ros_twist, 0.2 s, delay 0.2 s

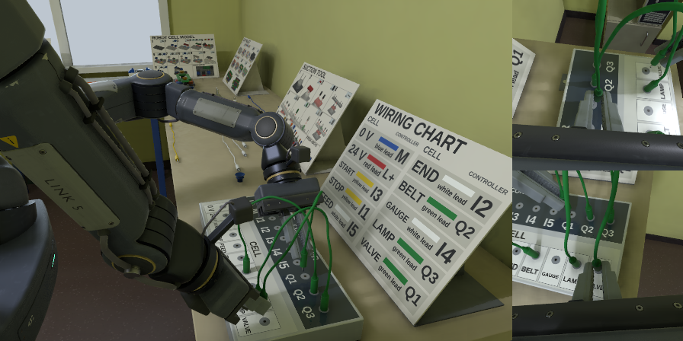R 492 -147 873, 62 19 -76, 29 -96 0, 11. L 594 -58 875, 2 -70 -71, -100 -3 0, 11. Base. Camera 386 -538 1267, 23 88 -42, 97 -26 0

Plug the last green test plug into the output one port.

right_twist: {linear: {x: 0.000, y: 0.000, z: 0.000}, angular: {x: 0.00, y: 0.00, z: 0.00}}
right_gripper: {position: 0.000}
left_twist: {linear: {x: 0.002, y: 0.001, z: -0.002}, angular: {x: 0.00, y: 0.00, z: 0.00}}
left_gripper: {position: 0.000}
cmd_vel: {linear: {x: 0.000, y: 0.000}, angular: {z: 0.00}}
